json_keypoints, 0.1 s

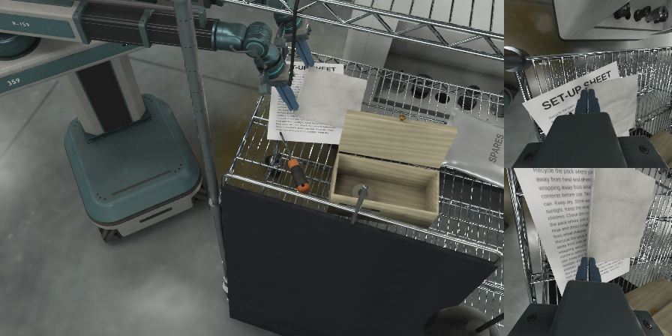R 523 456 825, 27 32 -91, 66 63 42, 2. L 400 577 826, 27 33 -90, 64 64 43, 2. Camera 1213 4 1812, -48 22 -85, 44 90 -1
{"right": {"points": [490.9, 417.2, 933.7, 515.7, 448.9, 820.1, 530.4, 462.9, 829.4]}, "left": {"points": [367.4, 537.9, 934.1, 407.3, 584.4, 830.4, 393.3, 570.4, 821.1]}}

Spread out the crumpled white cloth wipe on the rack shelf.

{"right": {"points": [496.8, 407.7, 944.1, 526.0, 458.2, 838.5, 541.7, 472.1, 852.4]}, "left": {"points": [374.1, 527.4, 944.7, 417.3, 591.7, 852.5, 405.0, 580.1, 840.9]}}
